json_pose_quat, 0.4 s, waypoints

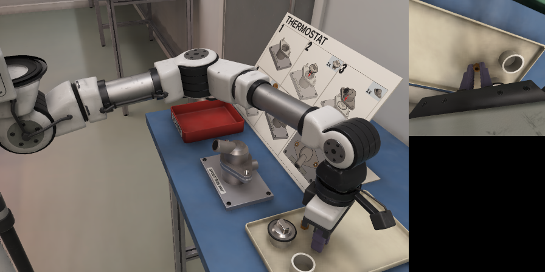R 639 -432 22, 0 0 -100, -95 -31 0, 14. Camera 231 -688 568, 42 69 -58, 86 -52 0
{"arm": {"position": [0.639, -0.432, 0.022], "rotation": [0.002, 0.809, -0.588, -0.001], "gripper": 0.014}}

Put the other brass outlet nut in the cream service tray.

{"arm": {"position": [0.639, -0.432, 0.021], "gripper": 0.004}}
